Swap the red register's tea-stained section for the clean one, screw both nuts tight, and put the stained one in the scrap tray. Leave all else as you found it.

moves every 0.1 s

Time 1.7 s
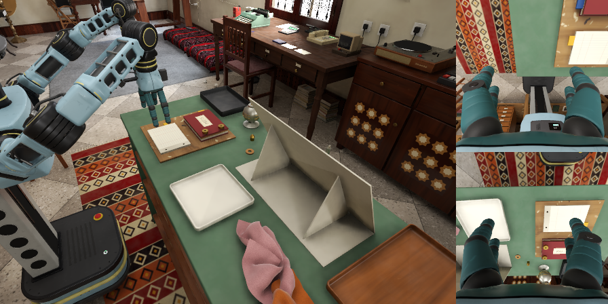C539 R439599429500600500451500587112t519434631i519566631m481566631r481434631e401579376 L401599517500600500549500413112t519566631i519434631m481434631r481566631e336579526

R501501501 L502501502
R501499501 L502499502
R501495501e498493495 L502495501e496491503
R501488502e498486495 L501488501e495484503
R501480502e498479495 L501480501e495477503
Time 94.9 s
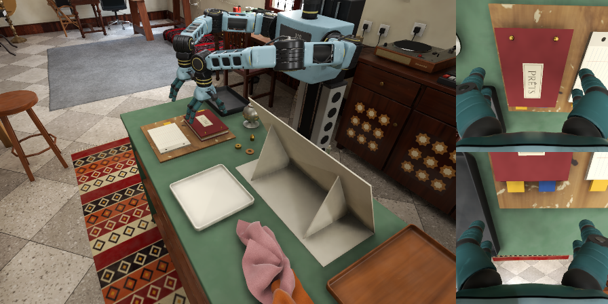C539 R451631523500600500414500450112t519423624i519577624m481577624r481423625e478570595 L473635486501600500414501449112t519577624i519423625m481423625r481576625e543566458

L498500503500501501500
hold
hold
hold
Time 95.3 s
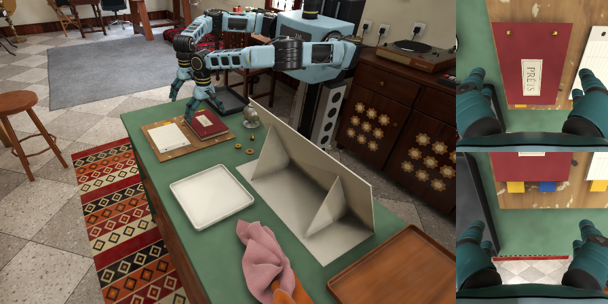C539 R451631523500600500414500450112t519423624i519577624m481577624r481423625e478570595 L472635487500600500414500450112t519577624i519423625m481423625r481576625e542566459

hold
hold
hold
L503500500
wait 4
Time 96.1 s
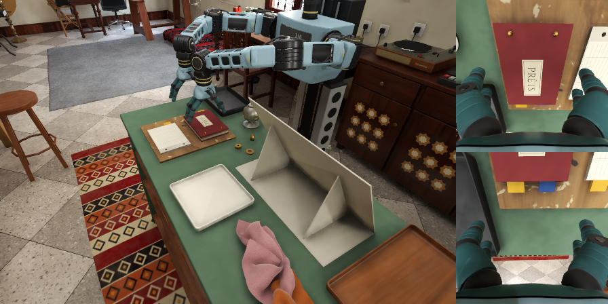C539 R451631523500600500414500450112t519423624i519577624m481577624r481423625e478570595 L472635487500600500414500449112t519577624i519423625m481423625r481576625e542566458

L501513499
L501525498
L501531498
L501529499
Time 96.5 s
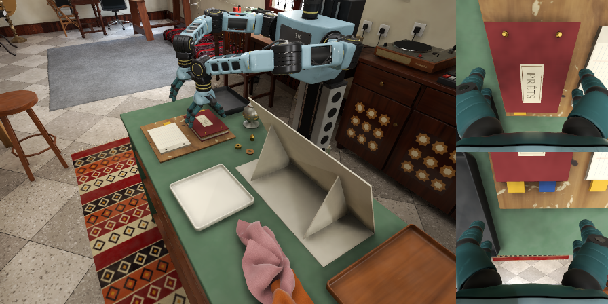C539 R451631523500600500414500450112t519423624i519577624m481577624r481423625e478570595 L472641486500600500414500450112t519577624i519423625m481423625r481576625e542569458

L502522500
L503514501
L502508501
hold
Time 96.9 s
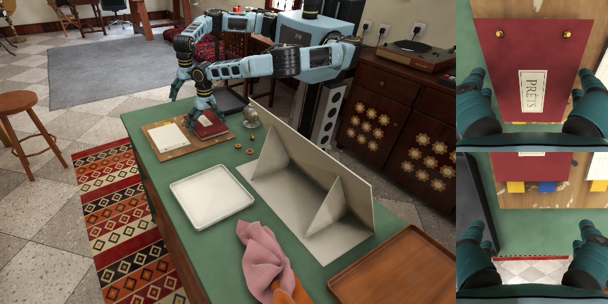C539 R451631523500600500414500450112t519423624i519577624m481577624r481423625e478570595 L472646487500600500414500449112t519577624i519423625m481423625r481576625e541572459

hold
Lt500497502i500505503m500505503r500496502
hold
Lt500497502i500505503m500505503
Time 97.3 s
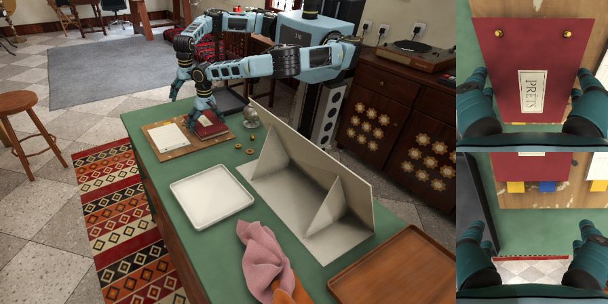C539 R451631523500600500414500450112t519423624i519577624m481577624r481423625e478570595 L472646487500600500414500449112t519574626i519427627m481427627r481574626e541572459

Lt500497502i500505503m500505503r500498502
Lt500497502i500504503m500504503r500498502
Lt500497502i500504503m500499500
Lt499500500i500503501m500503501r500499501
Lt500496502i500509503m500510504r500492503
Lt500492503i500516505m500518506r500485505
Lt500490504i500518506m500518506r500483506
Li500516505
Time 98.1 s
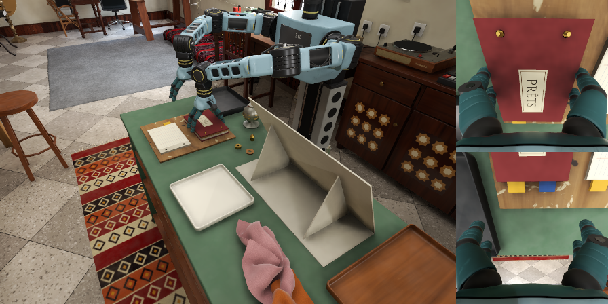C539 R451631523500600500414500450112t519423624i519577624m481577624r481423625e478570595 L472646487500600500414500449112t518571628i519431629m481431629r481571628e541572459

hold
L501502499t500491503
L501501499
L501497499
L502493499
L502488500e501491500
Re500496498 L502485500e501489501
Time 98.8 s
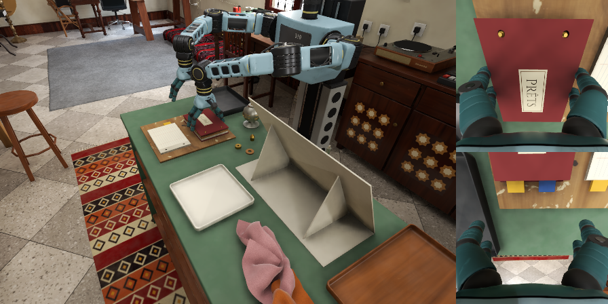C539 R451631523500600500414500450112t519423624i519577624m481577624r481423625e478570595 L472644486500600500414500449112t518571627i519431629m481431629r481571628e542571458

L502483500
L504480500
L511466498
L521451497
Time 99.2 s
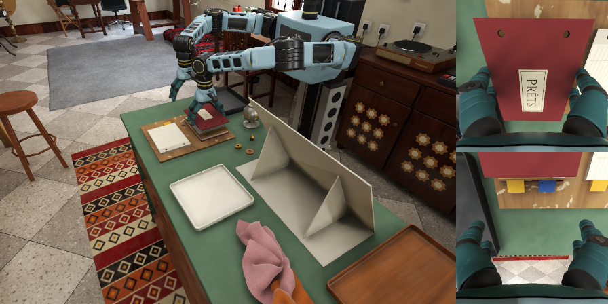C539 R451631523500600500414500450112t519423624i519577624m481577624r481423625e478569595 L474636486500600500414500449112t518571627i519431629m481431629r481571628e543566457

L529440495
L535438493
L544446490
R503501497 L553457488
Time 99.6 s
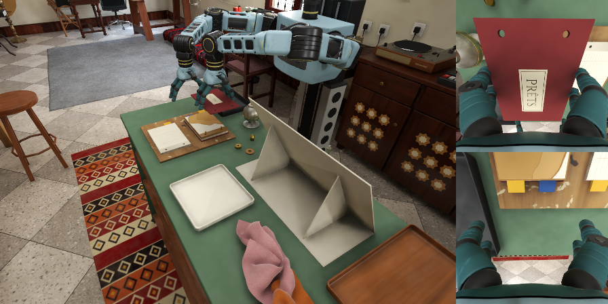C539 R451631523500600500414500450112t519423624i519577624m481577624r481423625e478569595 L485617484499600500414499449112t518571627i519431629m481431630r481571628e551555449

R513503479 L562472486
R525506459 L569484486
R536508442 L572492485
R541508434 L573496485e557496469
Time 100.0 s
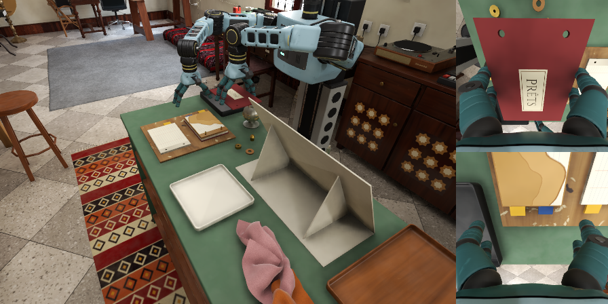C539 R458632511500600500414501450112t519423624i519577624m481577624r481423625e479570586 L506611479498600500414498450112t518571627i519431629m481431630r481571628e567551437

R543507431 L573497486
R542507434 L570498489t501490504
R534506448 L556498492
R524504465 L540499495
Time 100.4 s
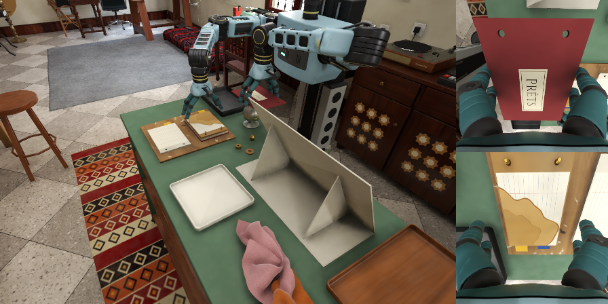C539 R470634491500600501414501450112t519423624i519577624m481577624r481423625e484572567 L526610475498600500414499450112t519571628i519431629m481431630r481571628e586551429

R514503482 L524500497
R506501492 L514500500
L507501501
R501500499
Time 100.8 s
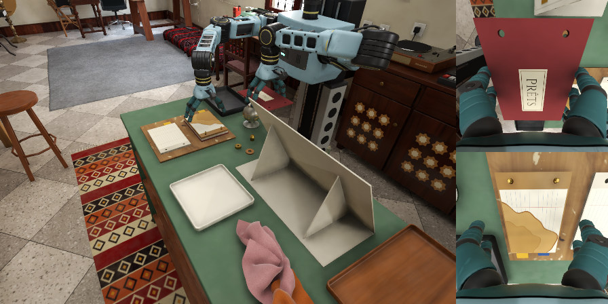C539 R472634488500600500414500450112t519423624i519577624m481577624r481423625e486573563 L531610475499600500414500450112t519571628i519431629m481431630r481571628e591553428

hold
hold
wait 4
L500500502t499490504m500515505
R500501503 L500500503
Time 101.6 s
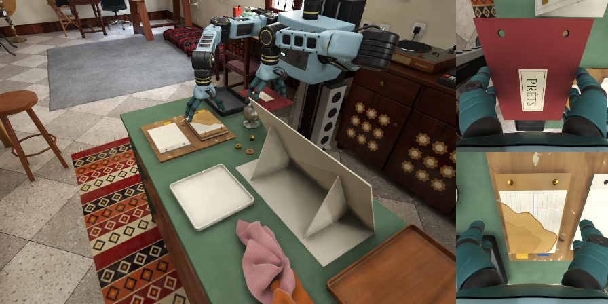C539 R473634487500600500414500450112t519423624i519577624m481577624r481423625e486573563 L531610475500600500414500449112t519571628i519431629m481431630r481571628e591553428

hold
L500500502
R501500501
R501500501
hold
R501502501
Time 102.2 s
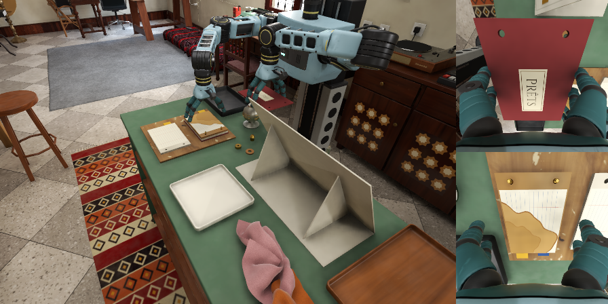C539 R472634487500600500414500450112t519423624i519577624m481577624r481423625e486573563 L531610475500600500414500449112t518571628i519431629m481431630r481571628e591553428

R499512501
R498523501
R497528500
R498527500
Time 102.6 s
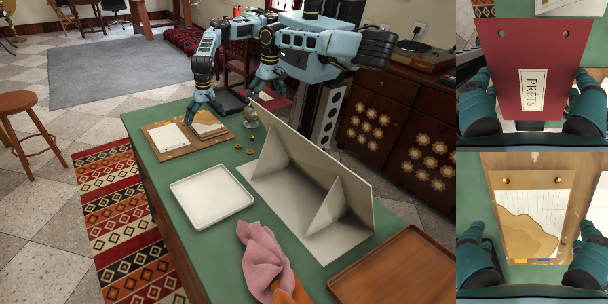C539 R472640487500600500414500450112t519423624i519577624m481577624r481423625e487575562 L531610475500600500414500449112t518571628i519431629m481431630r481571628e591553428

R499520501
R501514501
R501508502
hold
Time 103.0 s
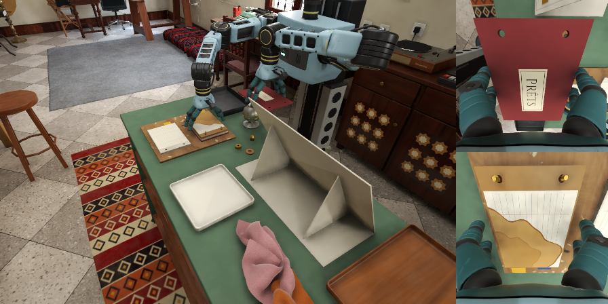C539 R472645487500600500414500450112t519423624i519577624m481577624r481423625e487578562 L531610475500600500414500449112t518571628i519431629m481431630r481571628e591553428

hold
Rt500505503i500494503m500494503r500505503
R501501501
Rt500505503i500494503m500495503r500505503
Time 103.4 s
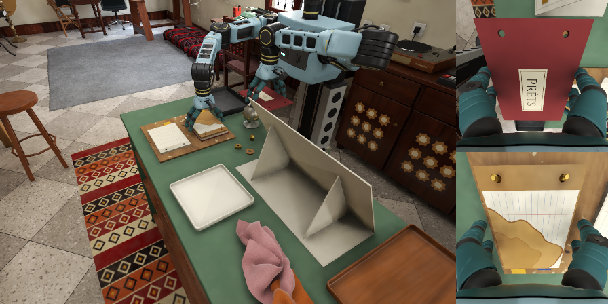C539 R472645487500600500414500450112t519426626i519574626m481574626r481426626e487578562 L531610475500600500414500449112t518571628i519431629m481431630r481571628e591553428

Rt500504503i500496503m500497503r500504503
Rt500504502m500497502r500504502
Rt500504503i500497502m500496503r500504503
Rt500505503i500495503m500494503r500505503
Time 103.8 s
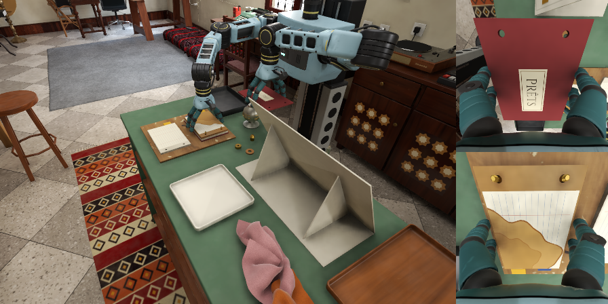C539 R472645487500600500414500450112t519430629i519570629m481570629r481430629e487578562 L531610475500600500414500449112t518571628i519431629m481431630r481571628e591553428

Ri500494502m500494502r500505502
Rt500500499m500498501r500501501
Rt500506502i500494502m500493503r500508503
Rt500512504i500486504m500484505r500517505
Rt500518506i500477506m500475506r500528507
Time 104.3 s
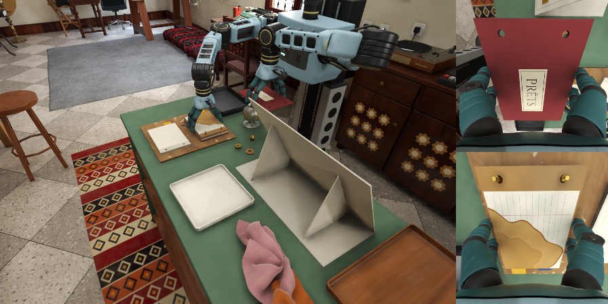C539 R472645487500600500414500450112t519433630i519567630m481567631r481433631e487578562 L531610475500600500414500449112t518571628i519431629m481431630r481571628e591553428

Rt500518505i500475506m500474506r500528506
Rm500474506r500526506
Rm500474506 Lt501490504i499515505r499486505
R500501501i500476506m500475506r500525506 Li499515505r499486505
R500496501t500515505i500478506m500476506r500523506 Li499515505r499486505
R500491501t500514504i500479505m500478505r500522505 Li499515505r499486505
R501486501r500521505 Li499515505r499486505
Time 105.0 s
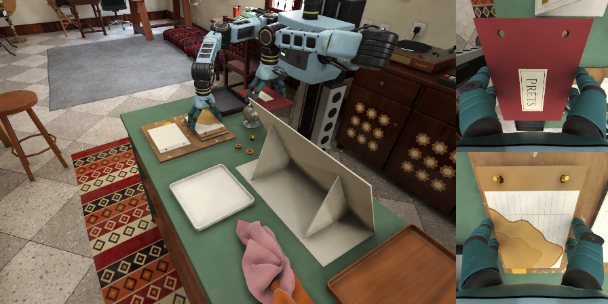C539 R472644487500600500414500449112t519434631i519567630m481567631r481434631e487578562 L530610475500600500414500449112t519571628i519431629m481431630r481571628e591553428

R501483501t500513504i500482505m500480505r500519505 Li499515505r499486505
R502482502 Lr499486505
R504483507 Lr499486505
R511485523i500481506 Lr499486505
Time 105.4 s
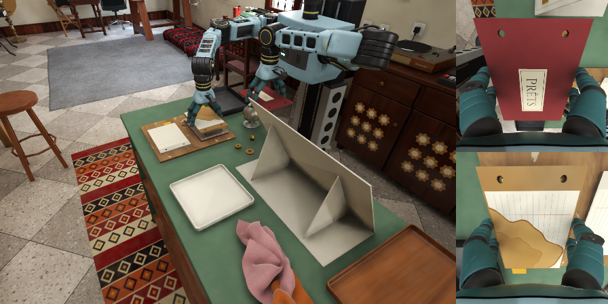C539 R472639487500600500414500450112t519434631i519567630m481567630r481434631e486575563 L531610475500600500414500449112t519571628i519431629m481431630r481571628e591553428

R519489543
R523492559e479483558 Lm499514505
R523494567e482485564
R518496571
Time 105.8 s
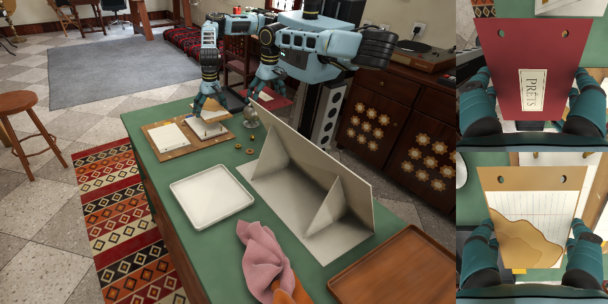C539 R478635502499600499414498450112t519434631i519567631m481567630r481434631e480570579 L530610475500600500414500449112t519570628i519431629m481431630r481571628e591553428

R514498574
R515500574
R520504572
R532508563
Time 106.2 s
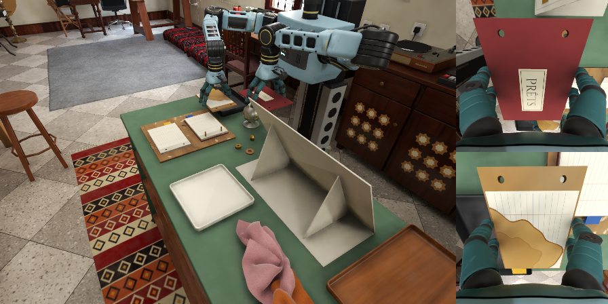C539 R483635525499600499414499450112t519434631i519567631m481567630r481434631e478569602 L530610475500600500414500449112t519570628i519431629m481431630r481571628e591553428

R542511552
R540511535
R530509521
R518507511
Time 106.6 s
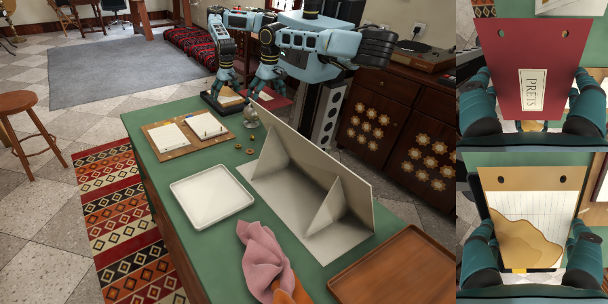C539 R494638538499600499414499450112t519434631i519567631m481567630r481434631e480570613 L531610475500600500414500449112t519570628i519431629m481431630r481571628e591553428

R510504506
hold
R503501502t500512504i500481505m500479506
hold
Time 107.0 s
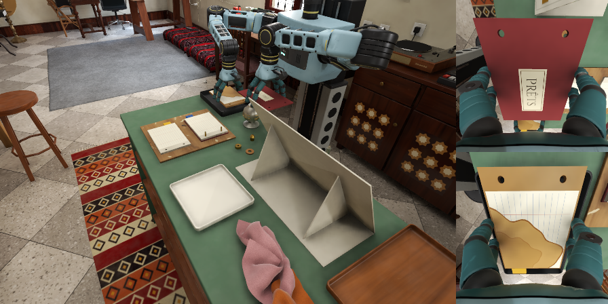C539 R496639540500600500414500450112t519434631i519567631m481567630r481434631e480571614 L530610475500600500414500449112t519570628i519431629m481431630r481571628e591553428

hold
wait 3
R501501500
R501501499
hold
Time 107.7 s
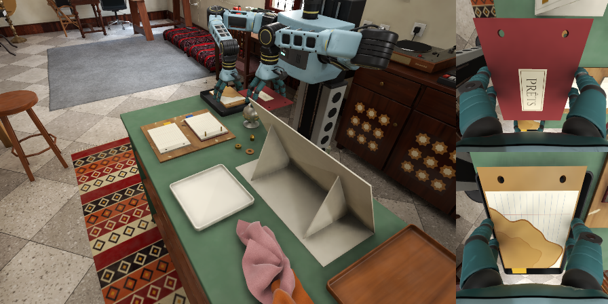C539 R496639539500600500414500450112t519434631i519567631m481567631r481434631e480571613 L530610475500600500414500449112t519570628i519431629m481431630r481571628e591553428

hold
hold
hold
R497502507
R493505513
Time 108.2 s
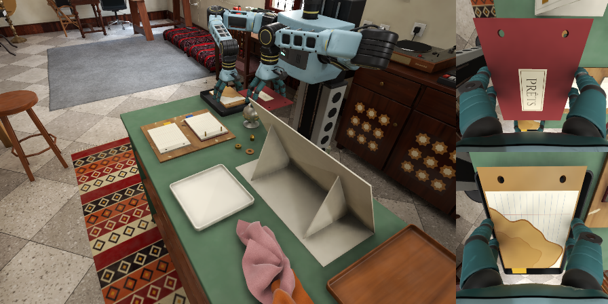C539 R496639540500600500414500450112t519434631i519567631m481567631r481434631e480571614 L530610475500600500414500449112t519570628i519431629m481431630r481571628e591553428

R490508516
R490510515
R493513511e503502509
R496516506e501503502 Lt499490503i500516505m500514504r500487504
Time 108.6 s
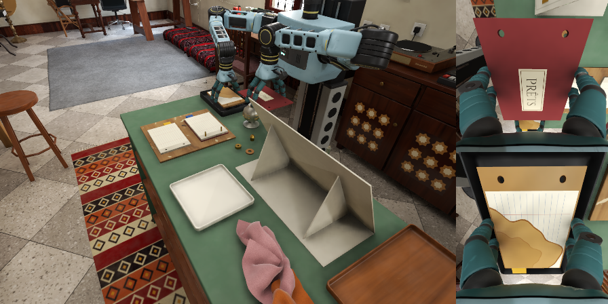C539 R493643544500600500414500450112t519434631i519567631m481567631r481434631e482572619 L530610475500600500414500449112t519570628i519431629m481431630r481571628e591553428

R498518502e499502498
R499517501e499505497
R500514501e499503499
R501511501
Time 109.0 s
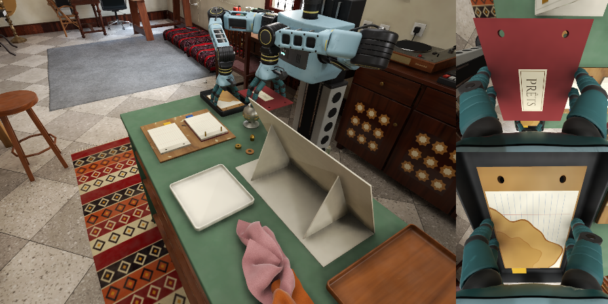C539 R492648545500600500414500450112t519434631i519567631m481567631r481434631e481573618 L530610475500600500414500449112t518570628i519431629m481431629r481570628e591552428

R501507501
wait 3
Rt500506502i500491503m500489503r500509503
Rt500501500i500501500m500501500r500501500
Rt500498499i500502499m500502499r500498499
Rt500496498i500504498m500504498r500496498
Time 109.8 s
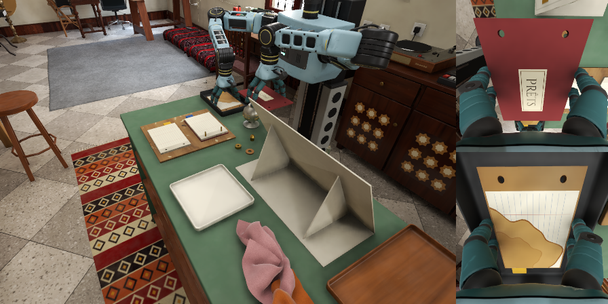C539 R492649545500600500414500450112t519433631i519569630m481569630r481433630e481574618 L530610475500600500414500449112t518570628i519431629m481431629r481570628e591552428

Rt500496498r500496498
hold
hold
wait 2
R500500500
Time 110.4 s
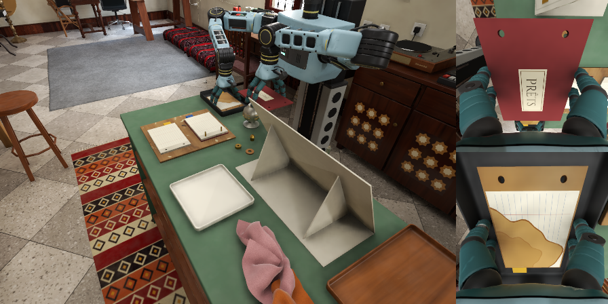C539 R492649545500600500414500450112t519429629i519571629m481571629r481429629e481574618 L530610475500600500414500449112t518570628i519431629m481431629r481570628e591552428

R500494500
R500485500
R500478500
R501475500i500500499
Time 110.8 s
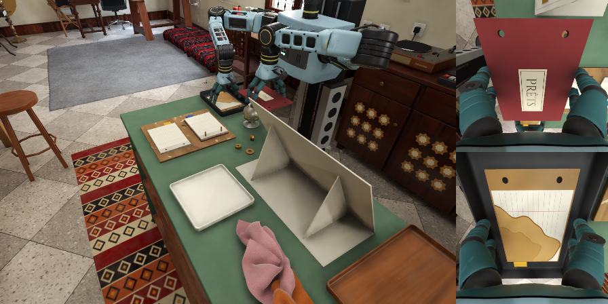C539 R492644545500600500414500450112t519429629i519571629m481571629r481429628e482573619 L530610475500600500414500449112t518570628i519431629m481431629r481570628e591552428

R501473500
R501472500
R501463500
R501450501
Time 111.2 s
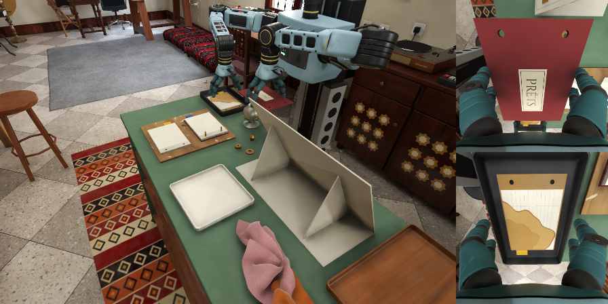C539 R492634544500600500414500450112t519429629i519571628m481571629r481429628e482569620 L530610475500600500414500449112t518570628i519431629m481431629r481570628e591552428

R501437501
R501429502e506473503
R502434502e506473501
R502449502
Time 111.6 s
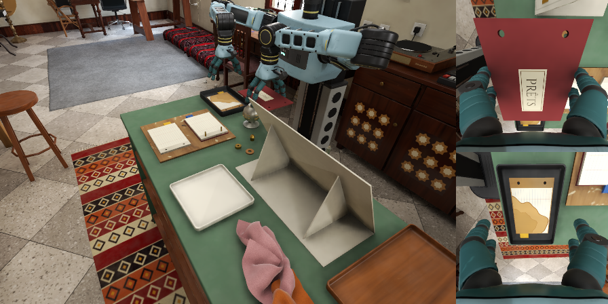C539 R492613545500600499414499450112t519429629i519571628m481571629r481429628e484562622 L530610475500600500414500449112t518570628i519431629m481431629r481570628e591552428

R502468501
Lt501490504
hold
hold
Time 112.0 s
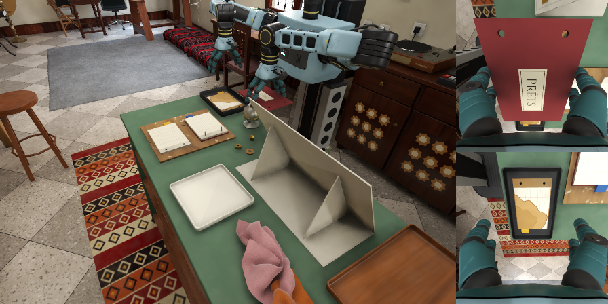C539 R492607545500600500414500450112t519429629i519571628m481571629r481429628e485559621 L530610475500600500414500449112t519570628i519431629m481431629r481571628e591552428

hold
hold
B500500503
B499502510
B499504521
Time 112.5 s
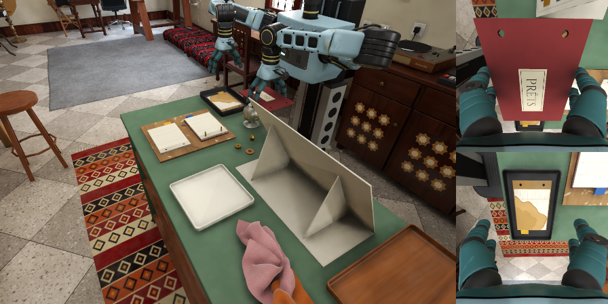C539 R493607543500600500415500448112t519429629i519571628m481571629r481429628e484559620 L532610474500600500415500448112t519570628i519431629m481431629r481571628e592552428

B498506533
B497508544
B497510553
B497512561
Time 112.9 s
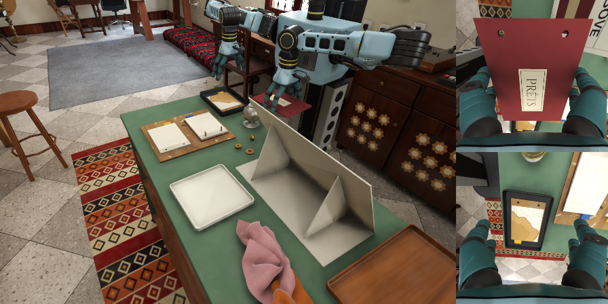C539 R498607526500600500423500436112t519429629i519571628m481571629r481429628e479559604 L547610464500600500423500436112t519570628i519431629m481431629r481571628e611552427

B496513568
B495514573
B495514576
B495514578
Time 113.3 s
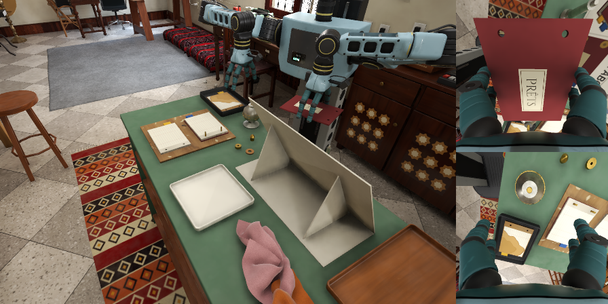C539 R511607502500600500439500421112t519429629i519571628m481571629r481429628e475559574 L573610452500600500439500421112t519570628i519431629m481431629r481571628e642552430

B495515578
B495515576
B495514573
B495512568
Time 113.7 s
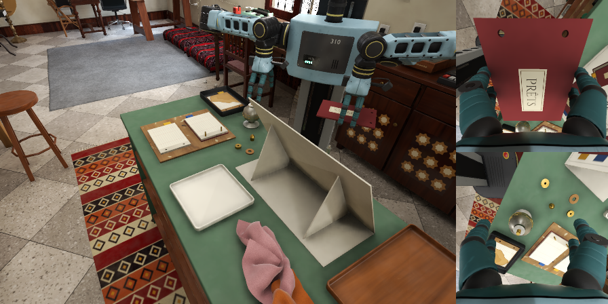C539 R529607481500600500459500409112t519429629i519571628m481571629r481429628e478559543 L601610446500600500459500409112t519570628i519431629m481431629r481571628e674552441

B496511561
B497510553
B498508544
B498506533
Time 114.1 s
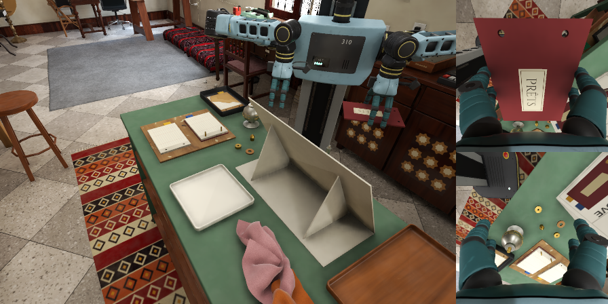C539 R544607470500600500473500404112t519429629i519571628m481571629r481429628e485559522 L620610446500600500473500404112t519570628i519431629m481431629r481571628e694552453

B499504522
B499502511
hold
hold
